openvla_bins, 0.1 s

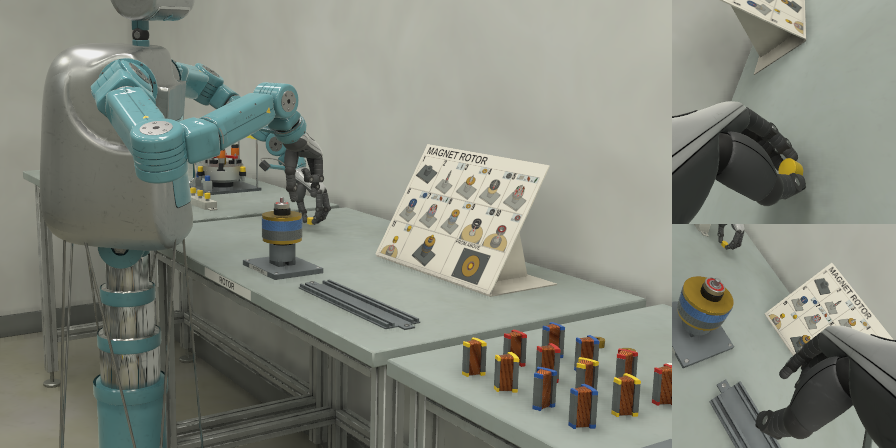R -65 -64 2000, -1 98 20, 62 -15 77, 29, tips 15 16 124, 15 77 126, 7 43 74. L -67 -15 2640, -1 98 20, -88 -11 46, 15, tips 16 -30 124, 22 -60 125, 4 -61 125. Base. Camera 551, 1 -98 -20

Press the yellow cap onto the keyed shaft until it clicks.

128 128 128 128 128 128 78 128 128 128 128 128 128 128 128 128 125 124 106 128 129 128 0 128 127 127 128 128 128 128 128 128 128 128 128
